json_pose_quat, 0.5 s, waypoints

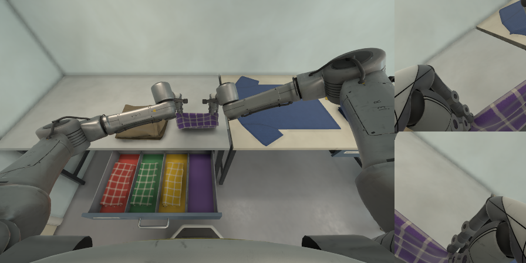R 718 -82 986, 1 6 -100, 100 8 2, 0, tips 17 40 135, 26 53 135, 6 58 136, -11 51 132. L 717 95 988, 1 -7 -100, -100 8 -2, 0, tips 18 -46 134, 27 -52 135, 6 -55 136, -11 -52 131. Base. Head 0 52. Camera 133 0 1552, 62 0 -79, 0 -100 0
{"right": {"position": [0.718, -0.082, 0.986], "rotation": [0.013, -0.676, -0.736, -0.025], "gripper": 0.000, "thumb": [0.017, 0.040, 0.135], "index": [0.026, 0.053, 0.135], "middle": [0.006, 0.058, 0.136], "ring": [-0.011, 0.051, 0.132]}, "left": {"position": [0.717, 0.095, 0.988], "rotation": [0.020, 0.676, -0.736, 0.031], "gripper": 0.000, "thumb": [0.018, -0.046, 0.134], "index": [0.027, -0.052, 0.135], "middle": [0.006, -0.055, 0.136], "ring": [-0.011, -0.052, 0.131]}, "base": [0.000, 0.000, 0.000], "head": [-0.002, 0.900]}

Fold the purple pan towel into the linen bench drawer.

{"right": {"position": [0.711, -0.083, 1.033], "rotation": [0.014, -0.676, -0.736, -0.024], "thumb": [0.019, 0.060, 0.127], "index": [0.022, 0.041, 0.130], "middle": [0.006, 0.050, 0.133], "ring": [-0.011, 0.052, 0.131]}, "left": {"position": [0.710, 0.093, 1.032], "rotation": [0.020, 0.676, -0.736, 0.030], "thumb": [0.020, -0.063, 0.127], "index": [0.022, -0.042, 0.131], "middle": [0.006, -0.048, 0.133]}}
